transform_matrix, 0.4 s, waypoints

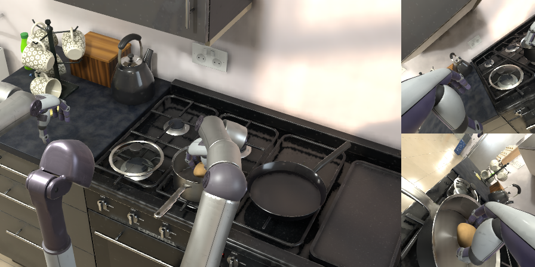R 590 -228 96, 17 -12 -98, 57 82 0, 47, tips 17 18 137, 25 81 138, 5 83 138, -14 76 134. L 568 210 243, 13 -5 -99, -94 32 -14, 79, tips 16 -3 137, 27 -99 138, 5 -99 138, -16 -100 134. Camera -685 -311 1272, 78 6 -63, 9 -100 2
right matrix: -0.803 0.572 0.166 0.590 0.560 0.820 -0.120 -0.228 -0.205 -0.003 -0.979 0.096; gripper: 0.047; thumb: 0.017 0.018 0.137; index: 0.025 0.081 0.138; middle: 0.005 0.083 0.138; ring: -0.014 0.076 0.134
left matrix: -0.321 -0.938 0.134 0.568 -0.947 0.317 -0.047 0.210 0.001 -0.142 -0.990 0.243; gripper: 0.079; thumb: 0.016 -0.003 0.137; index: 0.027 -0.099 0.138; middle: 0.005 -0.099 0.138; ring: -0.016 -0.100 0.134

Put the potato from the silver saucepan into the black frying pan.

right matrix: -0.780 0.604 0.163 0.587 0.590 0.797 -0.126 -0.249 -0.206 -0.003 -0.979 0.177; gripper: 0.033; thumb: 0.018 0.030 0.136; index: 0.024 0.073 0.137; middle: 0.005 0.080 0.138
left gripper: 0.080
